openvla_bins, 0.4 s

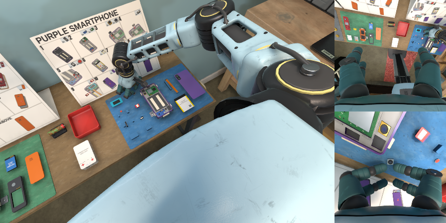R -169 -99 733, -9 40 91, -46 79 -39, 9, tips 19 -13 109, 19 13 109, -19 12 109, -19 -13 110. L -427 -90 202, 0 44 90, 76 -58 28, 112, tips 19 66 131, 19 -66 131, -19 -66 131, -19 66 131. Base. Head -40 64. Camera 1460, 0 -44 -90

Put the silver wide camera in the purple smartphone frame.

126 128 131 129 130 132 22 128 128 128 128 128 128 128 128 128 128 128 128 128 128 128 128 128 128 255 128 128 128 128 128 128 128 128 128 128 128 128 128 128 128 128 128
